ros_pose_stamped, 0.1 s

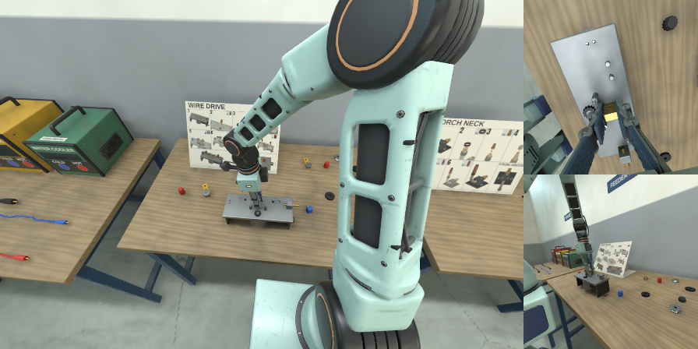R 362 191 107, 0 -14 -99, 100 1 0, 20. Base. Camera -3 143 691, 64 6 -76, 10 -100 0
pose: {position: {x: 0.3624, y: 0.1912, z: 0.1074}, orientation: {x: 0.701, y: 0.710, z: -0.049, w: 0.051}}
gripper: {position: 0.0195}
base: {forward: 0.0000, left: 0.0000, turn_left: 0.000}

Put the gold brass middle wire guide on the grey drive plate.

pose: {position: {x: 0.3624, y: 0.1912, z: 0.1084}, orientation: {x: 0.701, y: 0.710, z: -0.049, w: 0.051}}
gripper: {position: 0.0297}
base: {forward: -0.0001, left: 0.0001, turn_left: 0.000}
